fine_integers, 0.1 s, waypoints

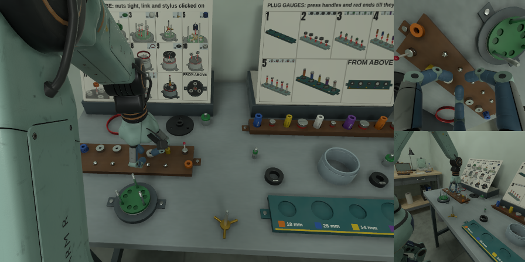R 443 46 930, -1 0 -100, -32 95 0, 24, tips 0 -22 132, 17 10 133, -17 9 132. Base. Camera 27 -127 1467, 69 6 -72, 6 -100 -2
44253,4611,93042,5123,-30902,-21,2427,0,-2210,13242,1668,961,13254,-1655,947,13235,0,0,0

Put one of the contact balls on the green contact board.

44122,4579,90504,5136,-30943,-7,2010,0,-2087,13140,1399,751,13096,-1295,793,13082,-12,33,-1
